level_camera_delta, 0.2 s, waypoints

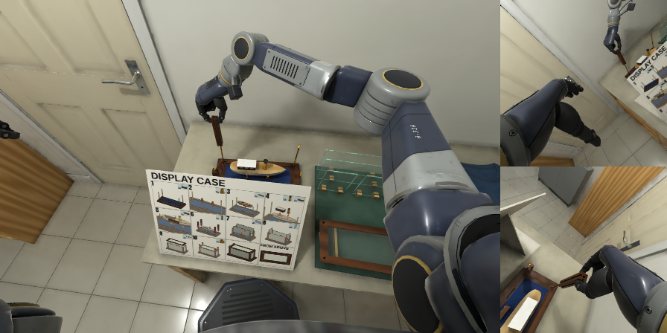R -108 474 483, 2 100 1, -100 2 7, 6, tips 15 31 124, 16 59 125, 7 45 63, -10 42 56, -22 41 51. L -452 308 213, 8 98 19, -36 21 -91, 96, tips 15 12 123, 21 -106 124, 4 -106 125, -13 -107 122, -28 -104 102. Base. Head -9 56. Camera 1539, 0 84 55, 100 0 0

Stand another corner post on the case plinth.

R500510500499502500494t501507498i501493498m500500500r500500500l501499501 L500500500500500501500 B500500500 E501499
